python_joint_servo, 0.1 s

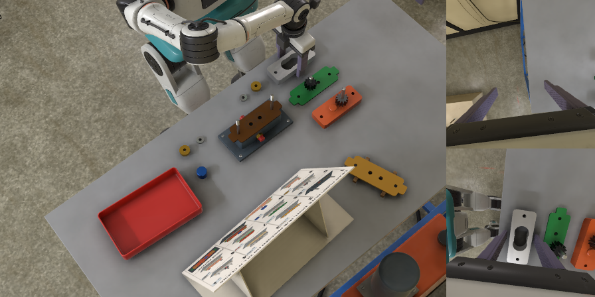R joints 117 4 -109 103 -65 69 2, 349 40 935, 0 0 -100, 100 -4 0, 74. L joints -35 134 26 72 129 -86 4, 493 453 1059, 0 0 -100, 0 -100 0, 128. Torso joints 331. Base. Camera 1082 -727 2562, -36 24 -90, 65 76 -6
right.servo_j([2.045, 0.072, -1.900, 1.795, -1.141, 1.209, 0.037])
right.gripper.move(0.074)
left.servo_j([-0.613, 2.343, 0.449, 1.255, 2.247, -1.497, 0.067])
left.gripper.move(0.128)
torso.move(0.331)
base.move(0.000, 0.000, 0.000)

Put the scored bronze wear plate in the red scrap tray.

right.servo_j([2.051, 0.075, -1.893, 1.793, -1.134, 1.218, 0.034])
